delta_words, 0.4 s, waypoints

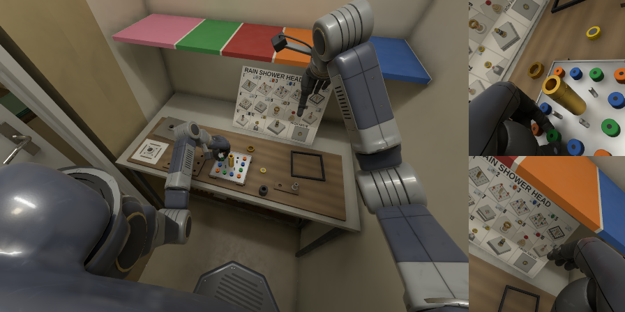R 202 317 446, 0 100 0, 39 0 92, 96, tips 15 -12 123, 21 106 124, 4 106 125, -13 107 122, -28 104 102. L -55 648 485, 0 100 1, -86 0 -50, 4, tips 15 -33 124, 16 -59 125, 7 -45 63, -10 -43 56, -22 -42 51. Camera 689, 0 79 61, 100 0 0

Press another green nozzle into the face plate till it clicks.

R away 1 L down 2 tipaway 0 close 4t500500501i500501500m500500500r500500500l500500501
